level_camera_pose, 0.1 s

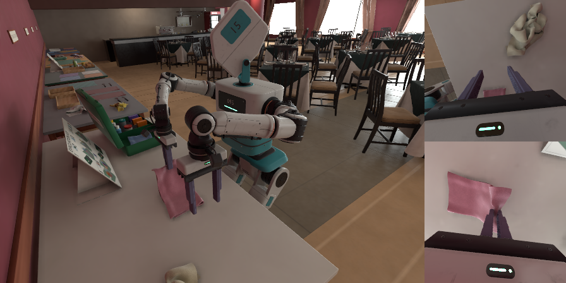R -216 582 857, 0 100 0, -57 0 82, 10. L -37 472 498, 0 100 0, -82 0 -57, 70. Base. Camera 1500, -2 48 88, 100 3 0
R446646464500600500443500582010 L491618375500600500418500443070 B500500500

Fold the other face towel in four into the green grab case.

R445635466500600501443500582005
